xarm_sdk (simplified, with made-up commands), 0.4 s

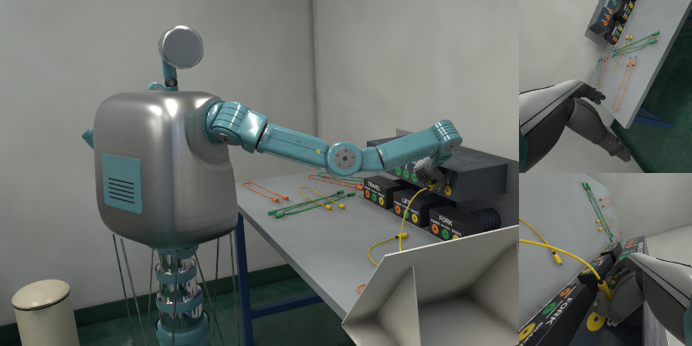R 513 -605 163, 37 -17 -91, 42 91 0, 7, tips 20 31 106, 19 61 108, 6 45 63. L 438 382 262, 18 17 -97, -68 73 0, 96, tips 15 12 123, 21 -106 124, 4 -106 125. Base. Camera -920 -1195 653, 72 64 -26, 65 -76 -7
right.set_servo_cartesian([513.3, -605.0, 163.2, -179.9, 23.8, 155.3])
right.set_gripper_position(60)
right.move_thumb(20.4, 31.1, 106.4)
right.move_index(19.2, 60.9, 108.3)
right.move_middle(6.4, 44.8, 63.1)
left.set_servo_cartesian([438.2, 381.7, 261.6, 179.9, 14.2, -137.0])
left.set_gripper_position(850)
left.move_thumb(15.2, 12.0, 123.1)
left.move_index(21.2, -105.7, 124.2)
left.move_middle(4.1, -106.2, 125.3)
base.move(0.0, 0.0, 0.0)

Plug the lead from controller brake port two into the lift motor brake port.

right.set_servo_cartesian([471.1, -580.5, 188.0, -180.0, 23.8, 155.3])
right.set_gripper_position(107)
right.move_thumb(18.2, 28.2, 106.7)
right.move_index(18.6, 66.3, 107.2)
right.move_middle(6.4, 44.3, 71.4)
left.set_servo_cartesian([438.1, 381.7, 262.0, 179.9, 14.2, -137.0])
base.move(0.0, 0.1, 0.0)
